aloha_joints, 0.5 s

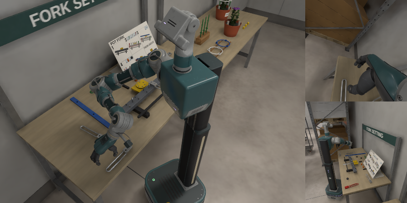R joints 60 27 -78 124 28 -102 84, 446 23 149, -1 -2 -100, 100 -1 -1, 65, tips 15 7 124, 24 87 125, 7 87 125, -10 40 66, -21 39 59. Torso joints 779. Base. Camera 527 626 1074, -34 -63 -70, -88 47 0
[1.045, 0.470, -1.370, 2.169, 0.493, -1.781, 1.464, 0.68, 0.015, 0.007, 0.124, 0.024, 0.087, 0.125, 0.007, 0.087, 0.125, -0.010, 0.040, 0.066, -0.021, 0.039, 0.059, 0.779, 0.000, 0.000, 0.000]

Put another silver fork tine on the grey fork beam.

[1.083, 0.753, -1.444, 2.252, 0.683, -1.185, 0.848, 0.68, 0.015, 0.007, 0.124, 0.024, 0.087, 0.125, 0.007, 0.087, 0.125, -0.010, 0.040, 0.066, -0.021, 0.039, 0.059, 0.779, 0.000, 0.000, 0.000]
